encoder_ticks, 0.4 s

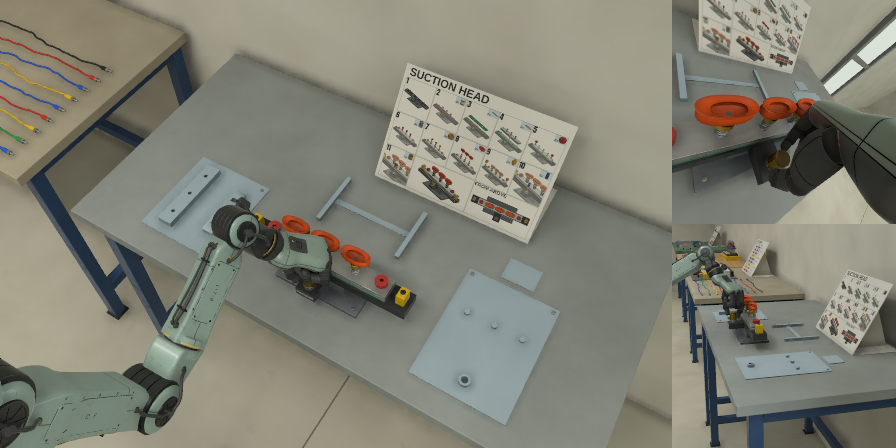R joints -34 19 99 -28 -94 44, 606 247 111, -1 -1 -100, 95 -32 0, 20, tips 20 28 149, 20 84 150, 8 52 89, -14 49 80. Torso joints 730. Base. Camera 359 -464 1326, 24 54 -81, 89 -45 -4
1666,2265,3178,1725,984,2545,20,20,28,149,20,84,150,8,52,89,-14,49,80,730,0,0,2048

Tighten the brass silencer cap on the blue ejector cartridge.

1721,2225,3234,1873,1072,2301,13,20,32,149,21,76,150,8,52,90,-14,49,80,730,0,0,2048
